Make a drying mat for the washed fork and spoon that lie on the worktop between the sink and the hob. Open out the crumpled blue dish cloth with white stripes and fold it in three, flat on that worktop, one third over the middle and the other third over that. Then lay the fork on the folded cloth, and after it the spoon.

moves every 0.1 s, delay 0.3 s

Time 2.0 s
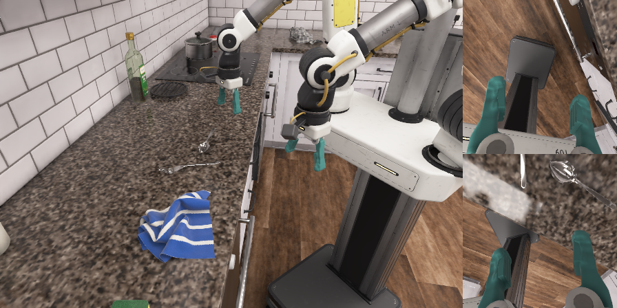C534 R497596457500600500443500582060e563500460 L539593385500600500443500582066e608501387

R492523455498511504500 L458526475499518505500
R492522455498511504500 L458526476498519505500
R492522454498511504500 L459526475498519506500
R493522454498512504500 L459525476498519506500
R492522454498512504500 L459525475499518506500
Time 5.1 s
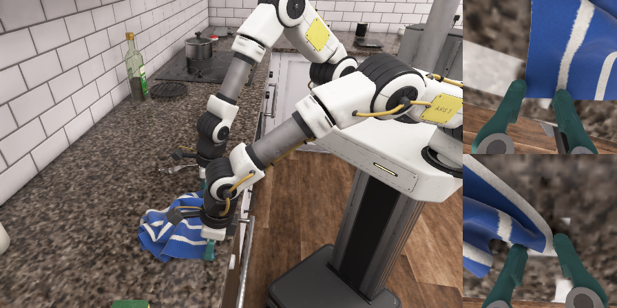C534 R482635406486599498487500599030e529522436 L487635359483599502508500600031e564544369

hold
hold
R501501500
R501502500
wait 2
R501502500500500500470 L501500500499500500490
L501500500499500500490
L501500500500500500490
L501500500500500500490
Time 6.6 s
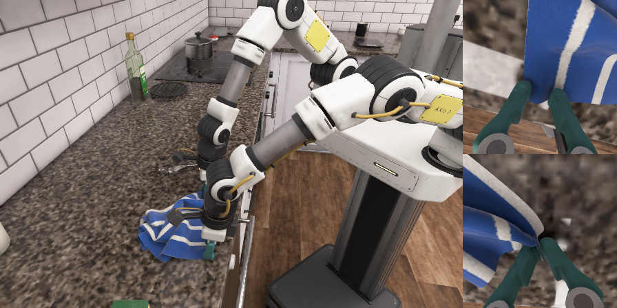C534 R482637406486599498487500599002e528523435 L487636359483598501508500600021e563544369

L501499500500500500495
L501499500500500500495
hold
hold
hold
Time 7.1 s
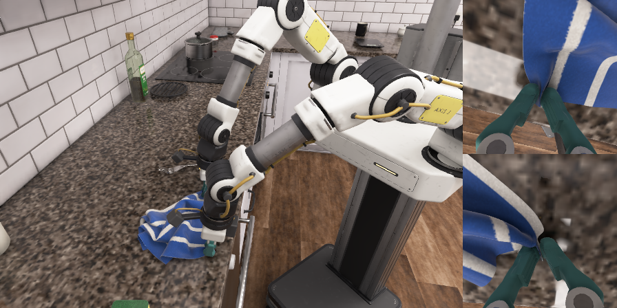C534 R482637406486599498487500599002e528523435 L487636359483599502508500600003e563545369

hold
hold
hold
hold
hold
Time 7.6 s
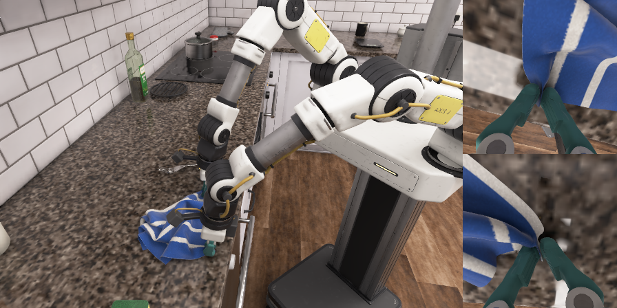C534 R482637406486599498487500599002e528523435 L487636359483599501508500600003e563545369

hold
hold
hold
hold
hold
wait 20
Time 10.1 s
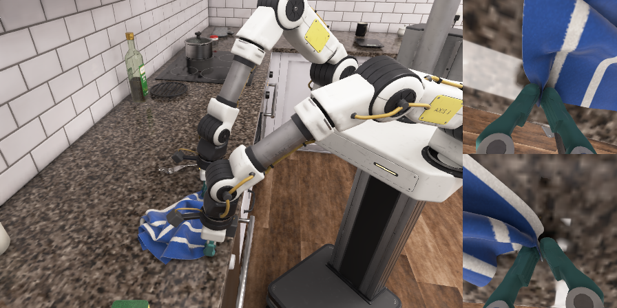C534 R482637406486599498487500599002e528523435 L487636359483599501508500600003e563545369

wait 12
R498491498499499502500 L501491499500499502500
R494480497498498506500 L501480498499498503500
R488463494496496511500 L500463496499497506500
R484452491495494514500 L501453496499496507500
R476447485494493516500 L500448495500495508500
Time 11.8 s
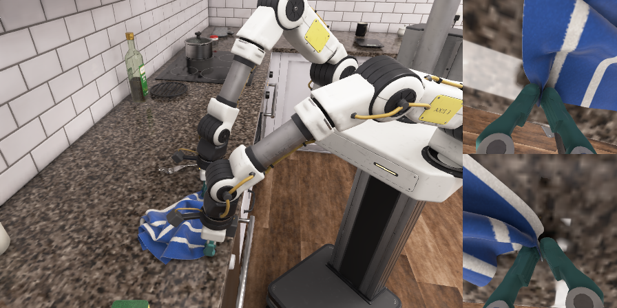C534 R481636406485599497487501599002e528522435 L487636359483598501507500600003e563544369

R469449479494493516500 L500451494500494508500
R463453475494494516500 L499454493499494507500
R461456472494494516500 L499457494499495507500
R460456472494494516500 L499457495499495507500
R460456472494493516500 L499457495500495507500
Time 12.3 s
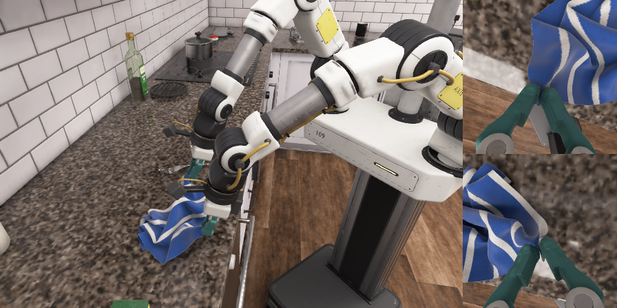C534 R472616400465593487477505597002e537513439 L487615357471596499500502600003e571529370

R460455472494493516500 L499457495500495507500
R461456471494494517500 L499458495499495507500
R461457469494494517500 L498459493499495508500
R463459467494493516500 L496460491499495508500
R465460463493493516500 L494461487500495507500
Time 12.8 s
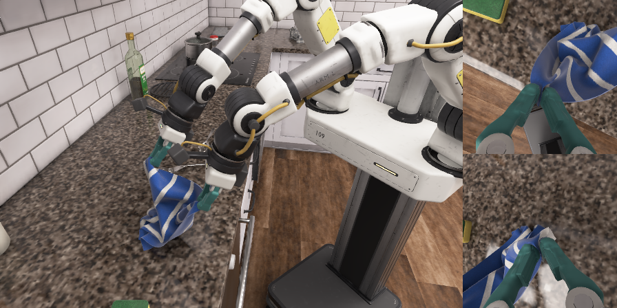C534 R453595387446580474466507594002e537513439 L486595354461592495491502600003e579519372

R466461460493493517500 L491462485500495507500
R468462457493494517500 L490464483499495508500
R469462457494493517500 L489464483499495508500
R469461457494493516500 L490464483499495508500
R470463460494493516500 L490466485499495507500
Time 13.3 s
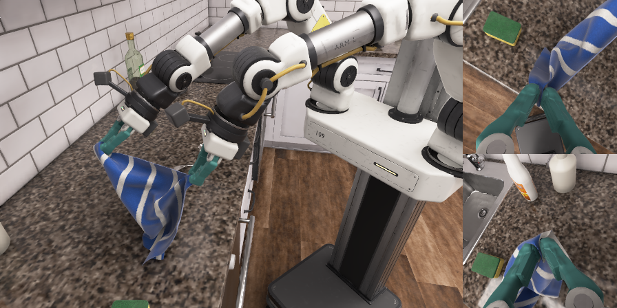C534 R435576371431561461455505589002e532519434 L483577349451586490483502599003e584515373

R476471468494495513500 L492472488499496506500
R483480478495497510500 L494480492499497504500
R492489490 L498489496500498503500
R497494497 L501494499
R501498501
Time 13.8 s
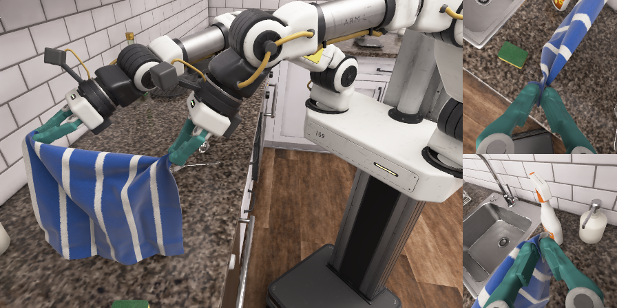C534 R420559351424540449445501583002e522537426 L478561342442580485475501597003e584515372

R502500502500500501500
hold
hold
hold
hold
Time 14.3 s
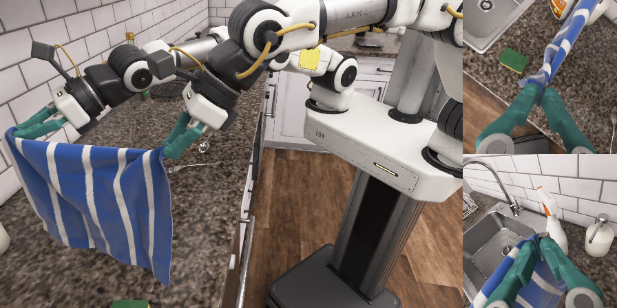C534 R418556348423535447444500583002e520543424 L477558341440578483473500596003e584515372

hold
hold
hold
hold
hold
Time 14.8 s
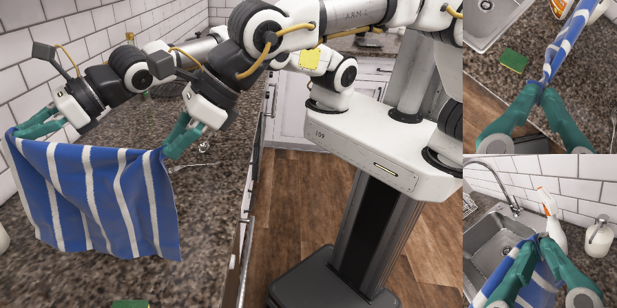C534 R418557348423534447443500582002e520543424 L477558341440578483473500596003e584515372

hold
hold
hold
hold
hold
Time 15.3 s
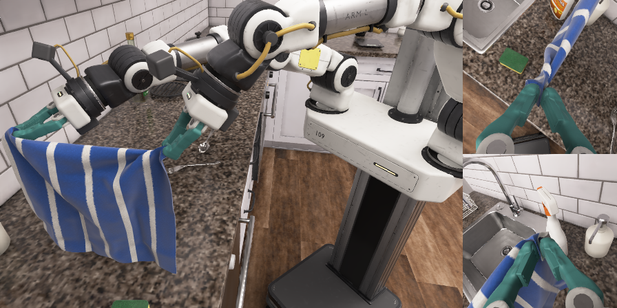C534 R418557348423534447443500583002e520543424 L477558341440578483473500596003e584515372

hold
hold
hold
hold
hold
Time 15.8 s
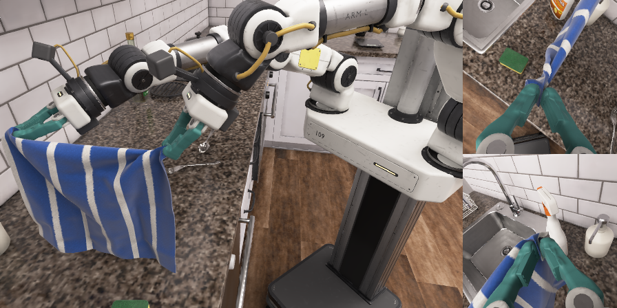C534 R418557348423534447443500583002e520543424 L477558341440578483473500596003e584515372

hold
hold
hold
hold
hold
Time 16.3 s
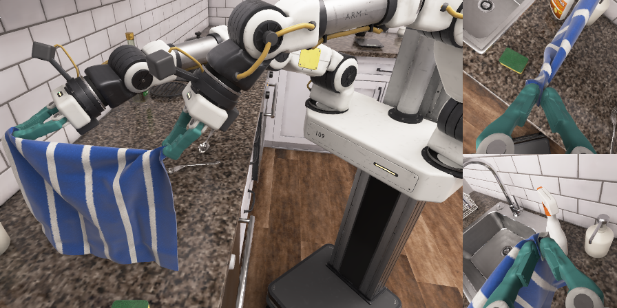C534 R418557348423534447443500583002e520543424 L477558341440578483473500596003e584515372

hold
hold
hold
hold
hold
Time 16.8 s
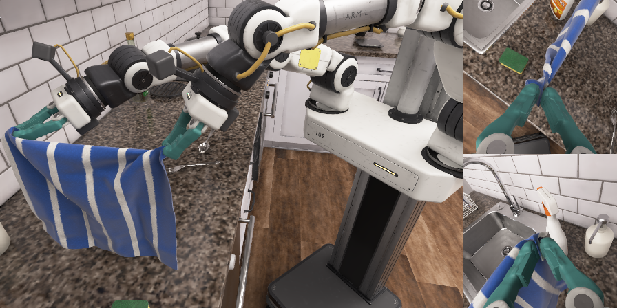C534 R418557348423534447443500583002e520543424 L477558341440578483473500596003e584515372

hold
hold
hold
hold
hold
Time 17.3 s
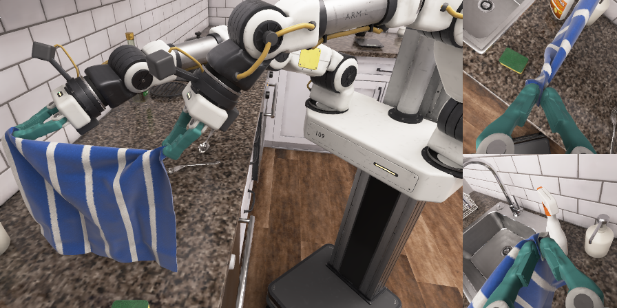C534 R418557348423534447443500583002e520543424 L477558341440578483473500596003e584515372

hold
hold
hold
hold
hold
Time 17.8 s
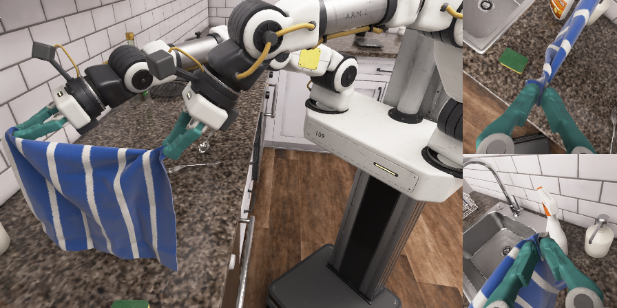C534 R418557348423534447443500583002e520543424 L477558341440578483473500596003e584515372

hold
hold
hold
hold
hold
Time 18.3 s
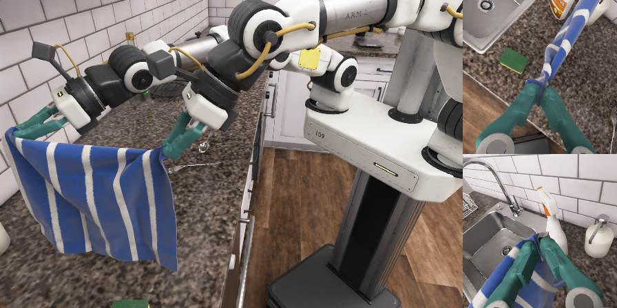C534 R418557348423534447443500583002e520543424 L477558341440578483473500596003e584515372

hold
hold
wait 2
R503508505502500497500 L503508504500501498500
R504519509504501493500 L504518508501501497500
R505534517507501488500 L506532516503501495500
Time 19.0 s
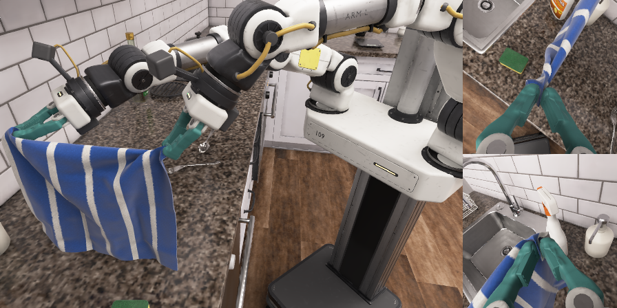C534 R418557348423534447443500583002e520543424 L477558341440578483473500596003e584515372

R506545523510501485500 L507543522504501494500
R508552531511501482500 L508550529505501492500
R509554536512502481500 L509553534505501492500
R510555540512502481500 L511553538505502492500
R511554541512501481500 L511552540505502492500
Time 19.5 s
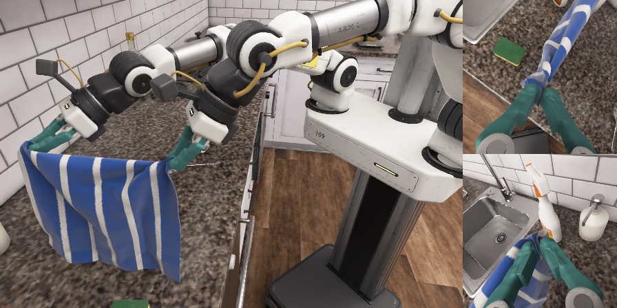C534 R419567353427548451444500583002e520541427 L478568345444582487474498597003e583516373

R512553544512501481500 L512551542505502492500
R512552545512501481500 L512551543505501492500
R512549546511502482500 L512548544504501493500
R512547547511502483500 L512546545504501493500
R513543549510502484500 L512542547504502494500
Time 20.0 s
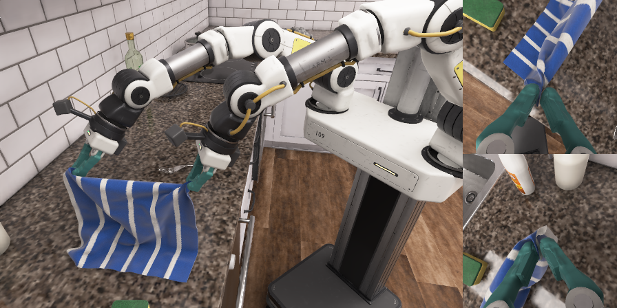C534 R423592370444575464446501584002e516541433 L481593362454589494476494597003e578519376

R513539550509501486500e490510520 L513538548504502494500
R513534550508501487500 L513534549504501495500
R512530549507501488500 L512530548503501495500
R512526547506501490500 L512526546502501496500
R511521545505500492500 L511520544502501497500
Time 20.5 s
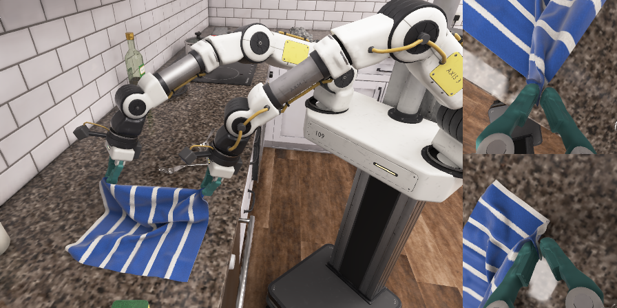C534 R427614393465591478448501586002e512544441 L485614384463593501477490597003e572524383

R511517541504500494500 L510516540502500498500
R510514537503500495500 L509514535502500498500
R508514525503501497500 L507514524
R505514512502501498500 L504514511
R502515499 L502514498
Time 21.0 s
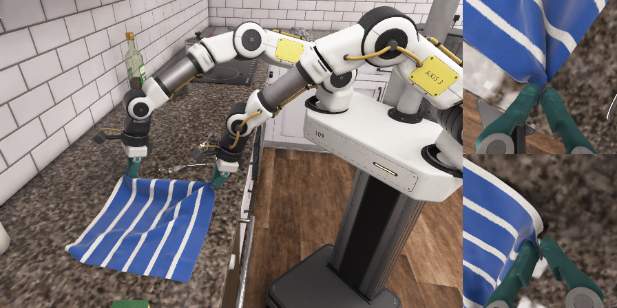C534 R431625414479597487449501586002e509545450 L489625405469595505477488597003e568529393

R500515492 L500514491
R500512490 L500512489
R500508492 L500508492
R501503496 L501503495
hold
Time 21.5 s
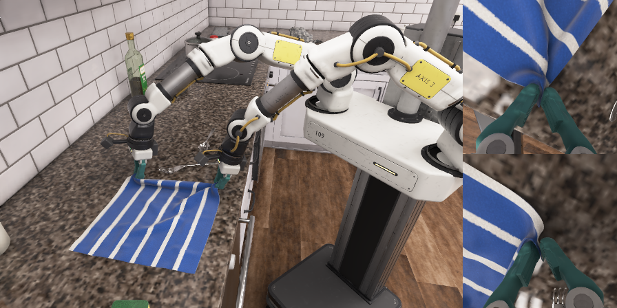C534 R433633419483598490450500586002e508548451 L491633410470595506477487596003e566533395

hold
hold
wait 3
L502500499
hold
hold
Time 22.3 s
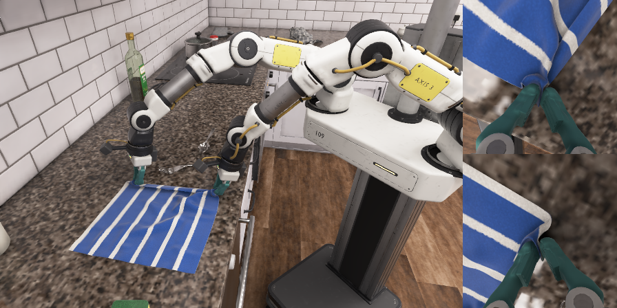C534 R432635417482598490450500586002e508550450 L490635408470595506477487596003e565535394

hold
hold
hold
R501499500500500500520 L502498500500500500519
hold
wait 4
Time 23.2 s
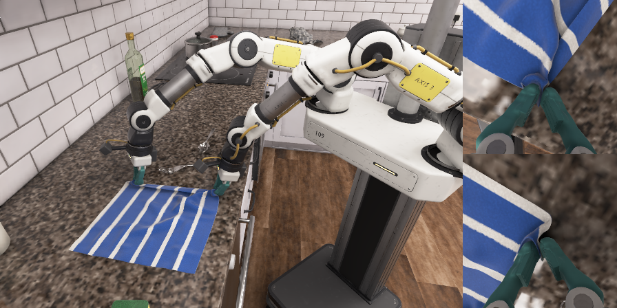C534 R432635417482598490450500586002e508550450 L490635408470595506477487596003e565535394

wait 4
R502498499
hold
R503498500
hold
hold
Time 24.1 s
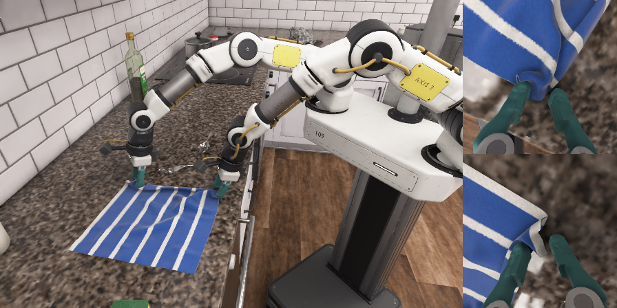C534 R432635417482598490450500586022e508550450 L490635408470595506477487596022e565535394

hold
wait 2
R501493500500500500504 L502494500500500500504
R502486502 L502487502500501500500
R502476503500503501500 L503477503499503500500
R503471505500506501500 L504472504498505501500
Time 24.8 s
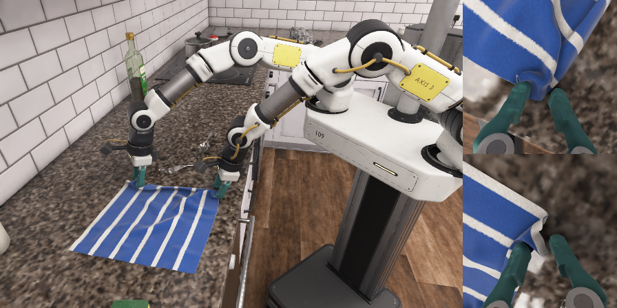C534 R433635417482598490450500586022e508550450 L490635407470595506477487596022e565535394

R503471505500512502500 L506471504497509501500
R503476505499517502500 L507476503496513501500
R502484503499520503500 L508484502495515501500
R502492503499520502500 L509492502495516501500
R502497504500521503500 L509497502495516501500
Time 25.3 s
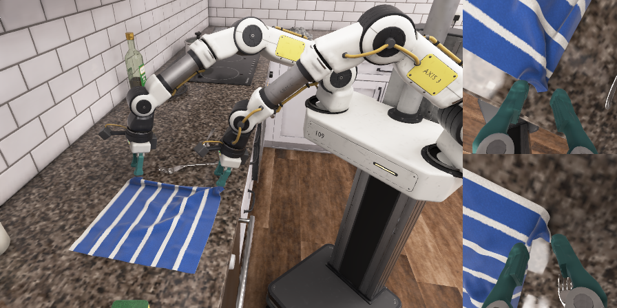C534 R433624419479597491459500591026e510542451 L492624409470595506486490598026e569528394

R502498505500520503500 L508499502495515501500
R502498503500516503500 L507499502496512501500
R502498502500511501500 L506499501497509501500
R502498501500506501500
L502499500499502500500
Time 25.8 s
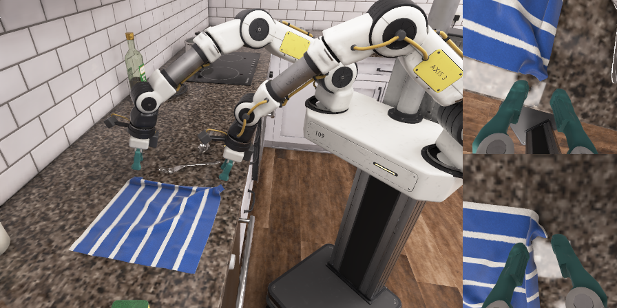C534 R433621421473596498491500600026e513537448 L495622410470595505511498599026e572525393

hold
hold
hold
R500503496500498499474 L496502496501503500474
R498507491501495499500 L491506492501507499500
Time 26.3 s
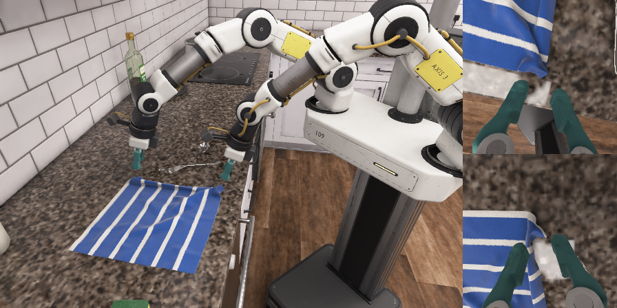C534 R433621421472596500499500600026e514536446 L496622410470595505517500599026e572524393

R494513483503490499500 L482512485502512498500
R492517478504487499500 L476516480503516497500
R492520477504487499500 L475520478504517497500
R494521479504489499500 L479521481504515498500
R497520487503492499500 L487521488503510499500
R500518494 L495518495501505500500
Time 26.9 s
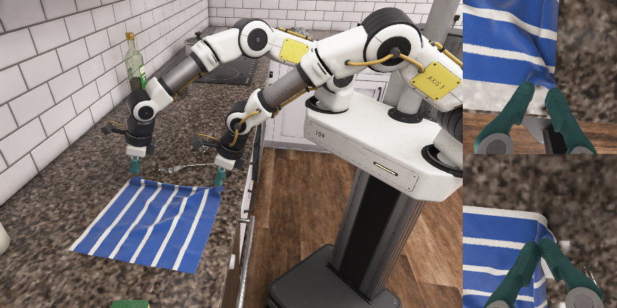C534 R431626416474597500488497599000e511543443 L490626406474596511530498595002e567531386

R501512499 L500513499
R502508500 L501508500500501501500
L501503499
hold
hold
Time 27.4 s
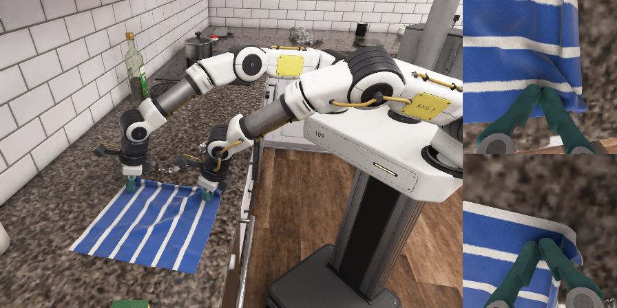C534 R429635410476597501477493597000e509555440 L483635401478596518544493589000e561544379

hold
R501499506500500501540 L504499506500500500540
R499499511500500501540 L507499511500500500540
R498498516500500500540 L509499514500500500540
R498499517500500500540 L509498515500500500540
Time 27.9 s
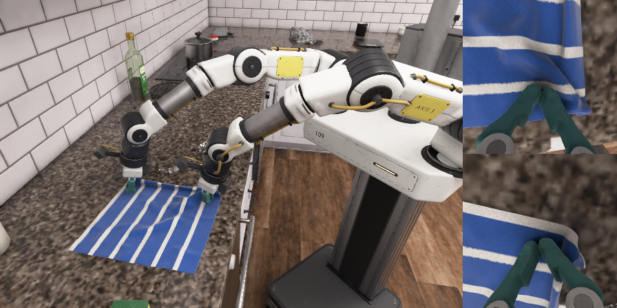C534 R429636410476597501477493597000e509556439 L483636401478596518545493589000e561545379

R498499515500500500540 L508499514500500500540
R499500513500500500540 L507499512500500500540
R499502507500500500534 L504501506500500500534
R500502503
hold
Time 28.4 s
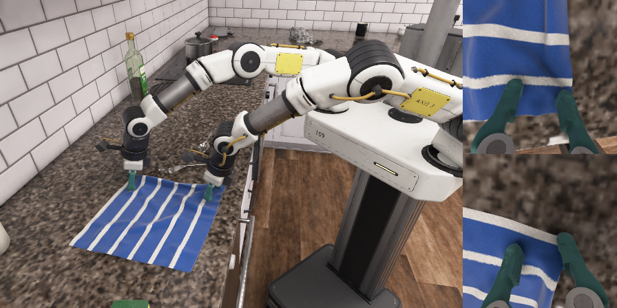C534 R427635418475597500477494597046e508554443 L487635408478596518545494589047e562542382

hold
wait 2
R502495500501500500460 L502495500500499500460
R502490500501501500460 L502489500500499500460
R503486500500504500460 L503485500500495501460
R505485501498508500500 L505485501499491501500
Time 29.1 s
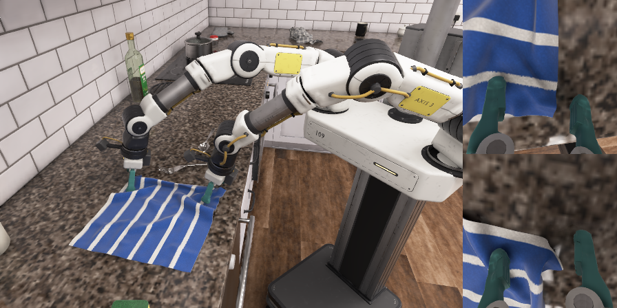C534 R427636419475597500477494597072e508554444 L487636408478596518545494589072e562542383

R506487502497512501470 L508488501497486502500
R506490503496514501500 L508491501496484502466
R506494502497512501500 L507494501497486502500
R505495502497509500500 L505495500498489501500
R503497500498505500500 L504497499
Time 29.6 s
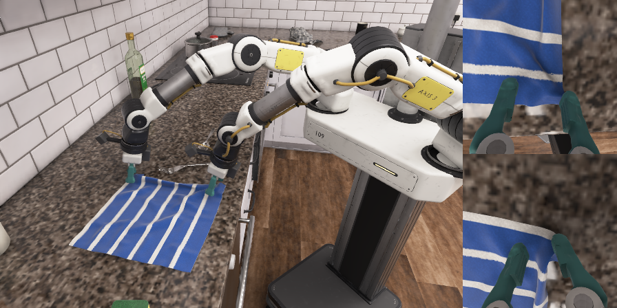C534 R427631419475597501486496599026e509549444 L488631409475596514535495594035e564536386

R502498500 L503498499499497500500
hold
hold
hold
R501504503 L501506505
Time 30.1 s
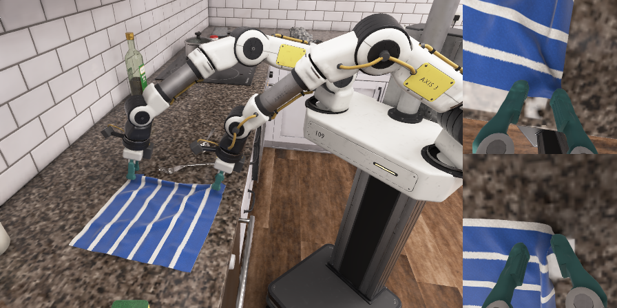C534 R429629420474597500499500600026e510546444 L490629409472596507520499598026e566532391

R499511507 L502513510499500501500
R499515508 L502516511
R500514506 L502514507
R501509502 L502510502
R502506500 L502507500
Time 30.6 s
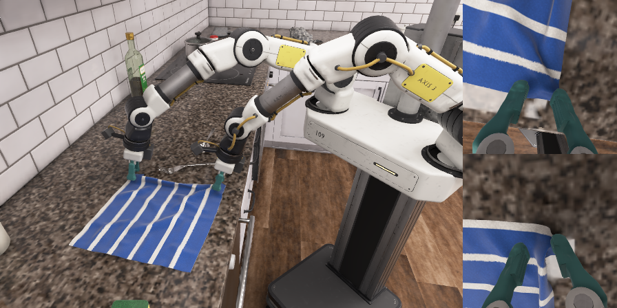C534 R428631421474597500499500600026e509548445 L490631411472596506520500598026e566534393

R502502499
hold
hold
hold
R501501500501500500490 L501502500500501500490
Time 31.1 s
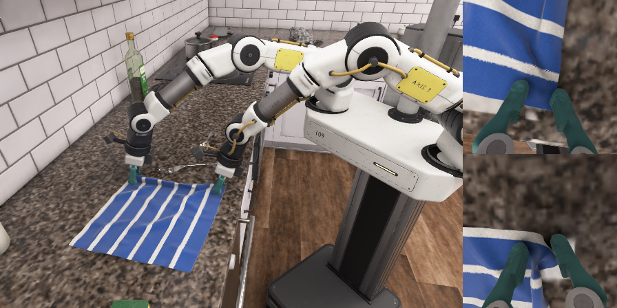C534 R428636423474597500499500600025e509550445 L490636412471596506520500598026e564536395

R501501500501500500490 L501502500500501500490
R501501500500500500490 L501502500500500500490
hold
L501501500500500500492
R502501500501500500492 L502501499500500500492
R502501500501500500492 L502501499500500500493
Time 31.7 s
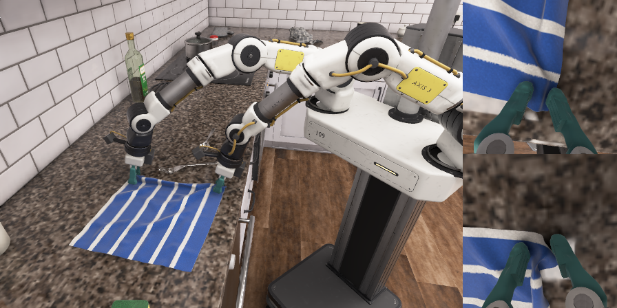C534 R428636422474597500499500600018e508551445 L490636413471595506520500598016e564536394

R502500500501500500492
L501500500500500500495
hold
R502500500500500500495
hold
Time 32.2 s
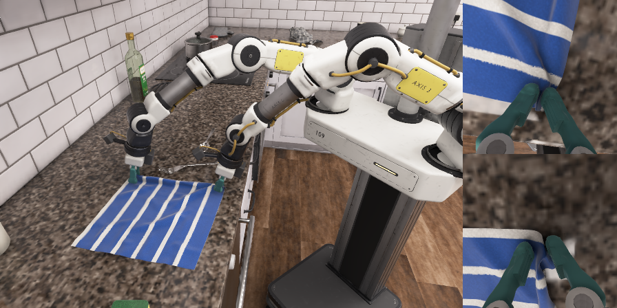C534 R428636422474597500499499600009e509551445 L490636412471595506520500598002e564536394

hold
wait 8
R502494501 L502494501
R503487502 L503488502
R505477505 L505478505
R508471509 L508472508
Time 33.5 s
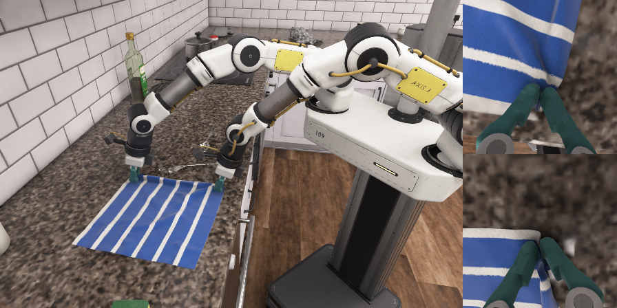C534 R428636422474597500499499600002e509551445 L490636412471596506520500598002e564536394

R512469514e508472513 L510469512
R515472517 L513473516
R517478521 L516479519
R517484522 L516485521
R515490519 L514491517
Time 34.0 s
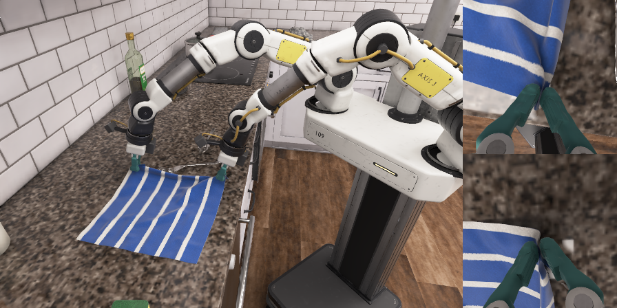C534 R430627426474596500499499600002e511541448 L492627415471595506520500598002e568530395

R512494514 L511494513
R507497507
L503498502
hold
hold
